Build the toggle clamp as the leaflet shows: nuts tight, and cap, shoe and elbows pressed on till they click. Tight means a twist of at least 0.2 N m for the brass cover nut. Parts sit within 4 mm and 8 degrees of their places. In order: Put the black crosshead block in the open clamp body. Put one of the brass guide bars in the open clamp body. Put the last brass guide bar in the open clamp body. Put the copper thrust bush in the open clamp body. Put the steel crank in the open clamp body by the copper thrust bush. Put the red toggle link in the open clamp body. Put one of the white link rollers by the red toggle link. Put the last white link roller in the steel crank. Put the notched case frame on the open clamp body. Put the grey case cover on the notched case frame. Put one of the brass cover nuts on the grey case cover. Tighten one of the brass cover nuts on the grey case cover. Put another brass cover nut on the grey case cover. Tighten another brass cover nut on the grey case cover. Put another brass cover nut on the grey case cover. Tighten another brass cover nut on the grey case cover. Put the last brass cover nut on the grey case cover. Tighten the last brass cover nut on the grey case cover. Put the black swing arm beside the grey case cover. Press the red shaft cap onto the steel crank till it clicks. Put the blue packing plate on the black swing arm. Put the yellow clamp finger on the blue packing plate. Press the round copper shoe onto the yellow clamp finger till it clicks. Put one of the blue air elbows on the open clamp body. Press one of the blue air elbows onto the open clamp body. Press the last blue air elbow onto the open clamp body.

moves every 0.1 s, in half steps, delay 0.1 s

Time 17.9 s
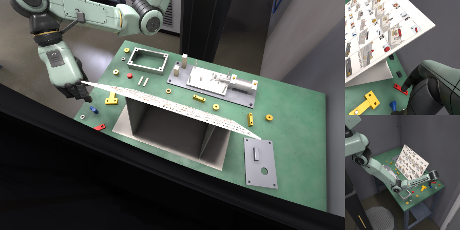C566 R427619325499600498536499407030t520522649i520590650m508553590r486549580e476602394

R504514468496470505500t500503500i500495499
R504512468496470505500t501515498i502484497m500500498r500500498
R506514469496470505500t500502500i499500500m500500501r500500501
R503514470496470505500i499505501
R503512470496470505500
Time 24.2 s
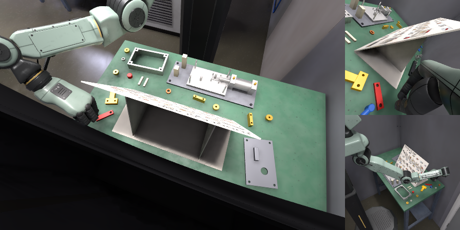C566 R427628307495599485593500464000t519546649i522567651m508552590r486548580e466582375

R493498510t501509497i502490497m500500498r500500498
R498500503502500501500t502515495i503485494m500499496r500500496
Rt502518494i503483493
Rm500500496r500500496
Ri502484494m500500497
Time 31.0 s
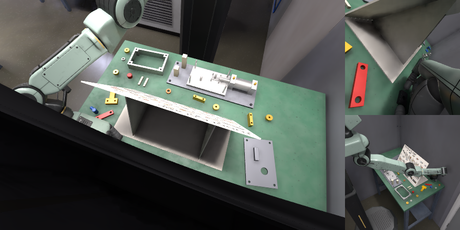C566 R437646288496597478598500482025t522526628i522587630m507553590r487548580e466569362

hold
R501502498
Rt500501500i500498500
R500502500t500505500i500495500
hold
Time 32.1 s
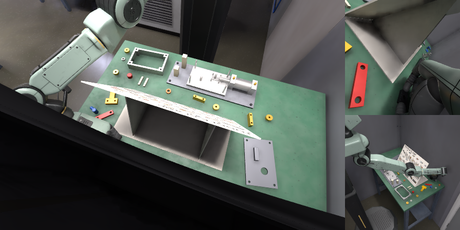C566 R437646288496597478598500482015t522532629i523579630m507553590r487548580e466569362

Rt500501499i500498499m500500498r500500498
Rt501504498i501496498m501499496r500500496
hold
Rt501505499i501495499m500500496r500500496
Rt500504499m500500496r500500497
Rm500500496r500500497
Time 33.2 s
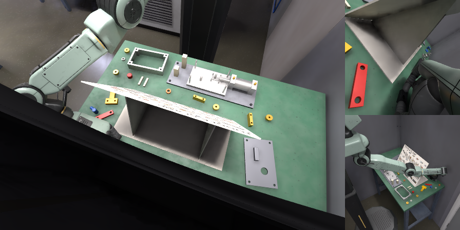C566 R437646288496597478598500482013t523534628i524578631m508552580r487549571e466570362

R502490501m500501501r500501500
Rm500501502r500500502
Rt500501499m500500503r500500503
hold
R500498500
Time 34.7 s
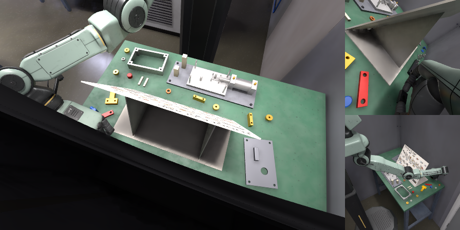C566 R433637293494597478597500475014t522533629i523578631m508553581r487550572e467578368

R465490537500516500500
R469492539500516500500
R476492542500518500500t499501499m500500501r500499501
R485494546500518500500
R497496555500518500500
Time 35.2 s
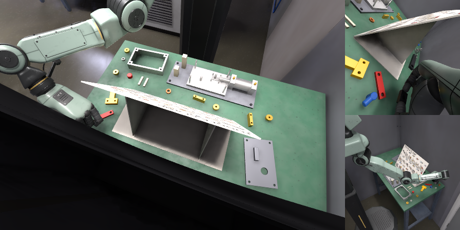C566 R424634304491597479592500460014t522533629i523578631m508553581r487550572e466585377

R506498559501518498500t500502499i501496498r500500499
R512498561501518498500m500500498r500501498
R513498560500518500500t500503499i501495498m500500497
R513498557500516500500m500500497r500501497
R511498548501514498500t500504499i501494498m500501497
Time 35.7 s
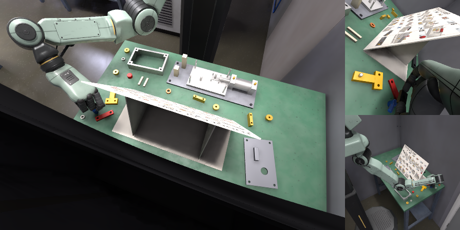C566 R425633319488597480584499446014t522533629i523578630m508553580r487550571e473599390

R507500535503512500500r500501498
R504502521t500504498m500501498
R502500511501502498500r500501499
Rt500502499i501496498
R500500500t499501499i500497498m500499502r500499501
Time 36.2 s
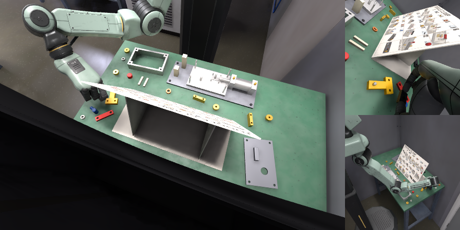C566 R427633329486597482578500437014t522533629i524578631m508554576r487552568e477604396

Rm500499503r500498503
Rm500499504
R500492500t500501500r500499503e502492501
R500478500e502478501
R500464500e502466501
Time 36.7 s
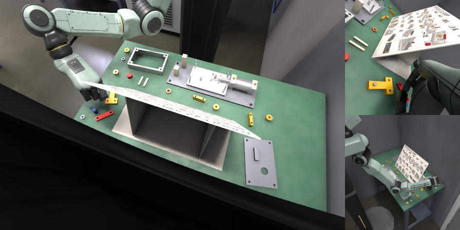C566 R427633329487598482578499437014t522533629i523578630m508553580r487550571e477604396

R500452500e500460500
R500450500e498460499
R500456500e500462500
R500462500e502462501
R500460500m500500501e502462501
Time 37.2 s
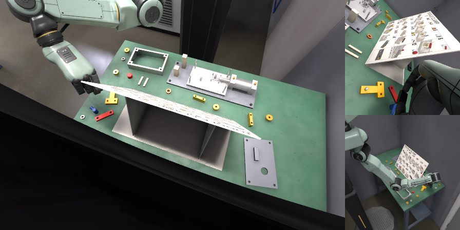C566 R427621329486598482578499437014t522533629i523578630m508553580r487550572e477593396

R500462500e502462501
R500462500e502462501
R500464500e502462501
R500464500e502462501
R500470500e503464502
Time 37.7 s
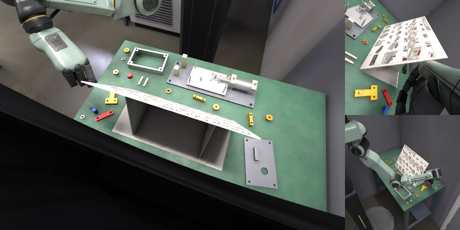C566 R427611329486598482578499437014t522533629i523578630m508553581r487550572e477582396

R502484501e505476504
hold
hold
R498498499
hold
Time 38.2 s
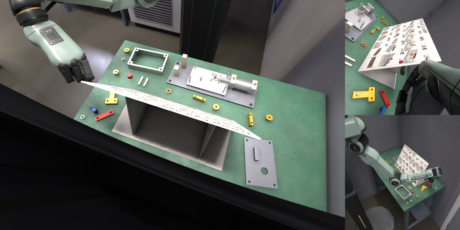C566 R427606329487598482578499437014t522533629i523578630m508553581r487550572e477577397

hold
B496500500
B485500500
B471500500
R504494508499500502500 B460500500
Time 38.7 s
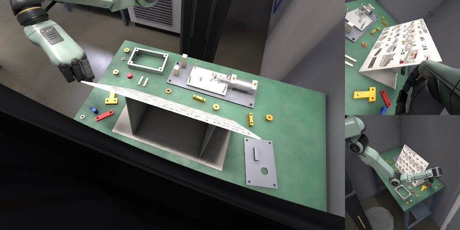C566 R427606331487598483578500437014t522533629i523578630m508553581r487550572e478577399

B454500500
R502496504 B453500500
B456500500
B464500500
B476500500
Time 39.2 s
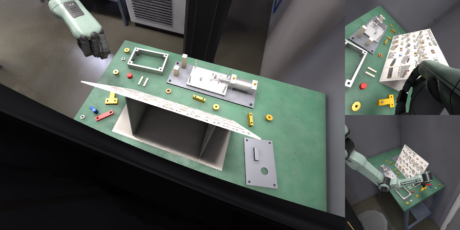C566 R436606355486597482578500437014t522533629i523578630m508553581r487550572e486577422

hold
hold
hold
hold
hold
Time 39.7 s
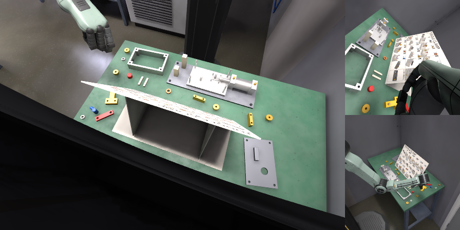C566 R438606360486597482578500437014t522533629i523578630m508553581r487550572e488577427

hold
hold
hold
R508504499
R522504501500498500500t500502498i501498499
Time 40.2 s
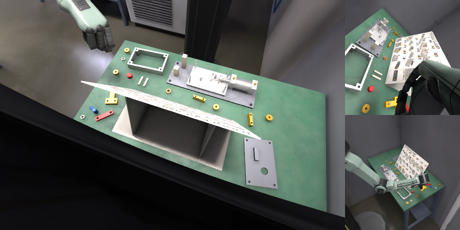C566 R438606360486597482578500437014t522533629i523578630m508553581r487550572e488577427

R540506503500496500500
R556510502500496500500
R567516500500496500500
R570516500500494500500
R570514503501494498500
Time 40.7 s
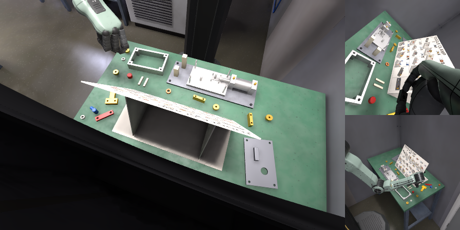C566 R450608360486597482579500439014t522534628i524579630m508553581r487550572e497582430

R569514504501494498500
R570516503
R570516500500496497500t500501500i500497499
R570516500500494497500
R569514501500494500500
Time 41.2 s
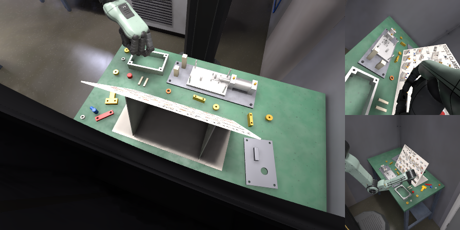C566 R468612361487598482582500443014t522534628i524579630m508553581r487550572e510589434

R569514501500494500500
R567514500500494497500
R562514497500494497500
R558512493500496500500
R554510491500496500500
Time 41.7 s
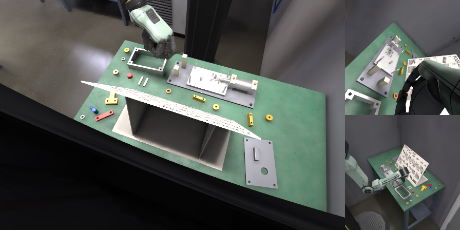C566 R487616361489598481585500447014t522533629i523578630m508553581r487550572e521593440

R553510489
R553510489498496499500
R552510491498494499500
R550510487
R550510487501496498500
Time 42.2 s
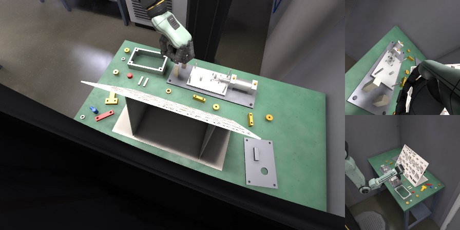C566 R502620358489598481587500451014t522533629i523578630m508553581r487550572e528594443

R551510488501496498500
R551510488498496499500
R553510489498496499500
R553510489498496499500
R550508487498496499500i500497499
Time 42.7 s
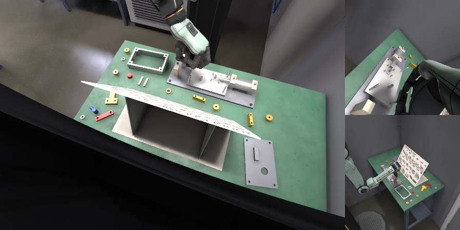C566 R518623354490598481589500454014t522533629i523578630m508553581r487550572e532595445

R544506488498496499500t500502499i501496499m500500499r500500499
R533506492t500503499m500500498r500501498
R520504497500498500500t500502499m500500497
R508500499i500497499
R503500500t500501499m500500501r500500501
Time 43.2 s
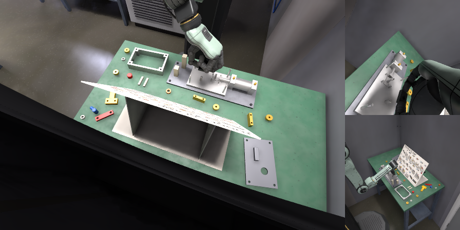C566 R528625352490598481590500457014t522533629i524578630m508553579r487550570e534595446

hold
Rm500500502r500499502
Rm500500502
hold
hold
R506500499
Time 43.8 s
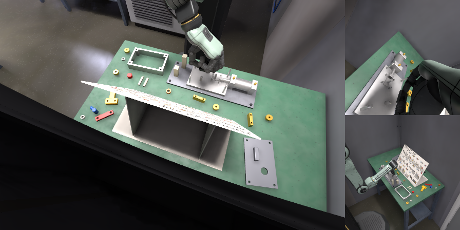C566 R528625352491598480590500457014t522533629i523578630m508553582r487550572e534595446

R510502500498500499500
R519506502
R525508504498498499500
R529508504497498498500
R533510502497498498500
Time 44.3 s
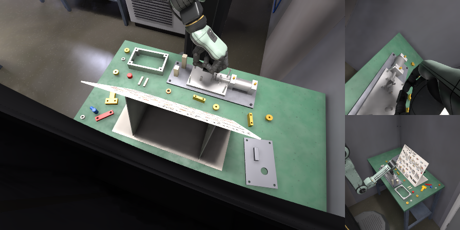C566 R533626352492597479591499458014t522533629i523578630m508553582r487550572e535595448

R535512503
R532512504498498499500
R525512504
R519512502498500499500
R512512501498500499500
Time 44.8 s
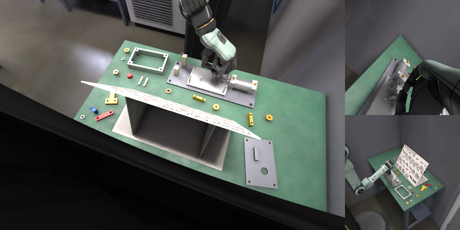C566 R541630353493597478591497459014t522533629i523578630m508553582r487550572e537596453

R507512500
R506508499
R504504501
R503502500
hold
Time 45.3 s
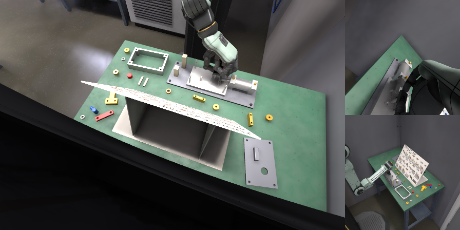C566 R543632353493597477591497459014t522533629i523578630m508553582r487550572e538596454

hold
R497504500
R497510500
hold
hold
hold
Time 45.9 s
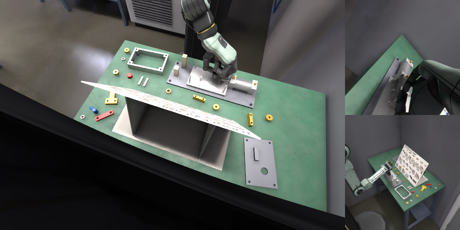C566 R543634353493597477591497459014t522533629i523578630m508553582r487550572e538596454

R500502500
R498506499
R498508499
R500506500
R500508500
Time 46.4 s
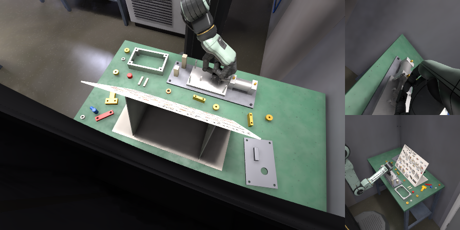C566 R543635352493597477591497459013t522533629i523578630m508553582r487550572e538596454

R500508500
Rt500502499
Ri500496499m500500499
Rt500503500m500500498r500501499
R500504500t500503499i501495498m500500497r500501498
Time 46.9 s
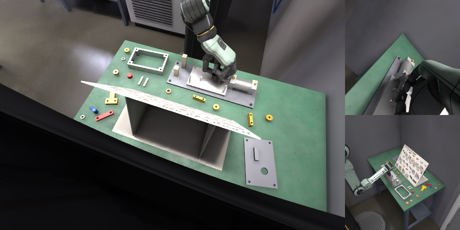C566 R543636352493597477591497459013t522534628i523578631m508553581r487550572e538596455

Rt500504499i501494498m500500497r500501497
R500502500m500501497r500501497
R500500500t501503499i501495498
Rt500501499i500498499m500500501r500500501
R500500500t500499500i500501500m500499502r500499502
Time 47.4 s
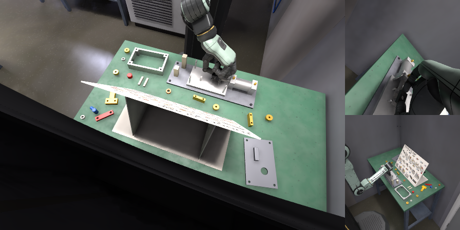C566 R543635352493597477591497459013t522534628i523578631m508554577r487551569e538596455

hold
Rt500498500i500501500
Ri500501500
Rt500497500i500503500
Rt500497500i499504500m500500503r500499503
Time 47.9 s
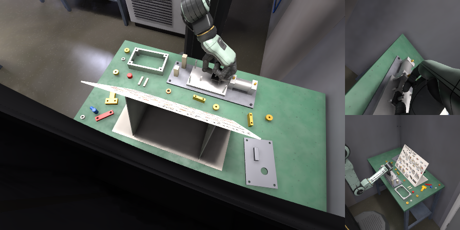C566 R543635352493597477591497459015t522532628i523579631m508553579r487550571e538596455

Rm500499507r500499506
Rm500500507r500499506
Rm500500506r500499505
Rm500500504r500499503
hold
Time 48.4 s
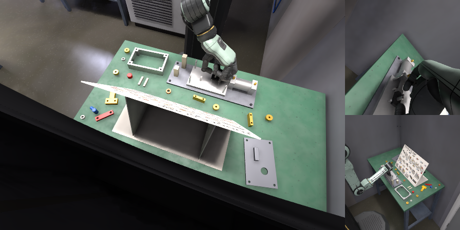C566 R543635352493597477591497459020t522529628i523583631m508552587r487549577e538596455

Rr500500501
hold
Rr500500501
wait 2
R499492502
R499484502
R497472500
R496464499500502500500
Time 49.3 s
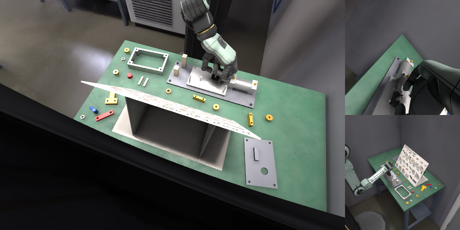C566 R543634353493597477591497459020t522529628i523583631m508552589r487548580e538596454

R495464496501508498500
R494470495501514498500
R489480492502522497500
R487490490504530495500
R487496488502532494500
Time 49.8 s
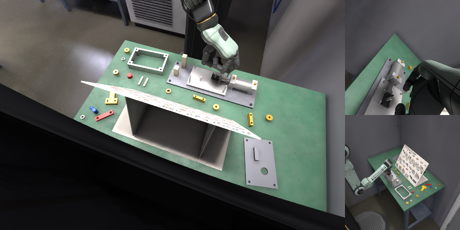C566 R541625352492597479586496449020t522529628i523583631m508552589r487548580e538596453

R487496488501532496500
R486496489502534497500
R487498490504534495500
R487498490502532494500
R486496489501532496500
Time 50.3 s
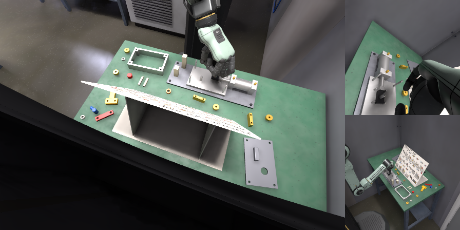C566 R537624349491598485565494424020t522529628i523583631m508552589r487548580e538596456

R486496489502534497500
R487498488504536495500
R487498488502534494500
R487496488501532496500
R486496489502534497500
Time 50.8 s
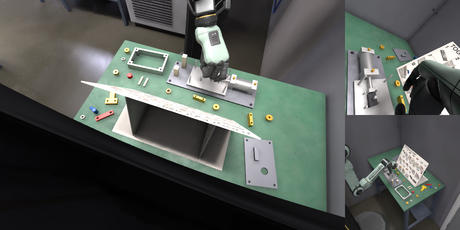C566 R534624346492599490539493408020t522529628i523583631m508552589r487548580e539596456

R485496486502534497500
R487496488502532497500
R486498489504534495500
R486498489502534494500
R486496489501532496500
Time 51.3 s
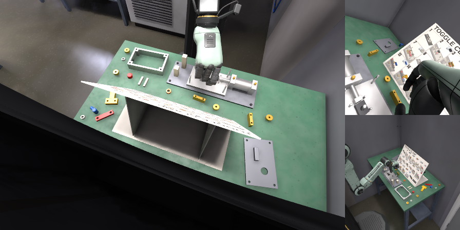C566 R530623342495600495504495400020t522529628i523583631m508552589r487548580e538596454

R486496489502534497500
R487496488504534495500
R487498488504532495500
R487496490502528497500
R492498494502520497500
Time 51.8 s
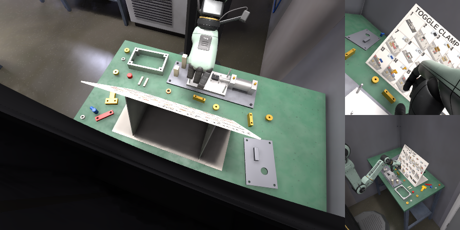C566 R527622340499600498475498403020t522529628i523583631m508552589r487548580e538596449

R495498496501512498500
hold
R498500499
R498500499500500500500
hold
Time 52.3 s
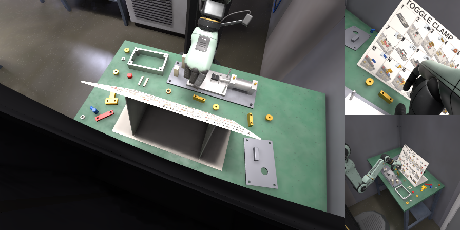C566 R525621338500600500462500408020t522529628i523583631m508552589r487548580e538595447

hold
Rt501497504i499505506
Rt500487515i497517516
Rt500474520i497531517
Rt499467514i499530510
Rt499472504i501522501
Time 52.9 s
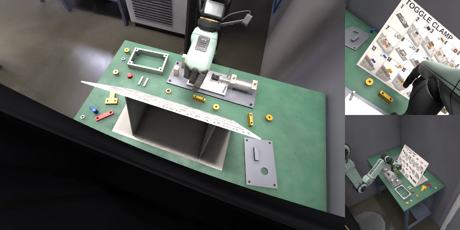C566 R525621338500600500462500408054t522509647i519610649m508552589r487548580e538595447

Rt498485499
Rt498494498i500503499
hold
Rt499503501i500499501
R500502500t500507501i500495501
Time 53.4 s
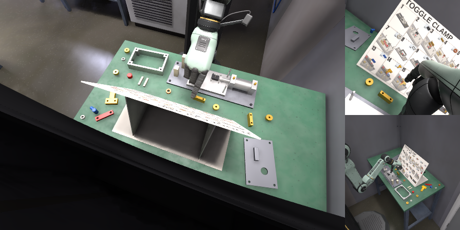C566 R525621338500600500462500408083t520487647i520625648m508552589r487548580e538595447

R501504498t500509501i500492501
R500506497500502500500t500509500i500491501
R498508496t500509500i500494499
R498510493t500510500
R498510493500502500500t500511500i500499498
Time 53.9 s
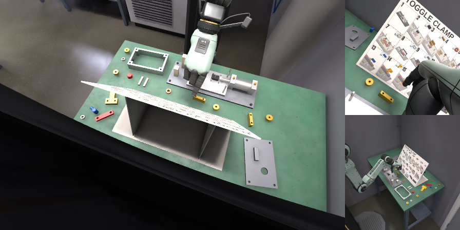C566 R525623337500600500461500408062t520500649i520610652m508552589r487548580e538595447

R498510493t500511500i500497499
R498510493t500511500i500493500
R496510495500502500500t500510500i500490500
R499510494t500509500i500489500
R498510493499502502500t500509500i500489500
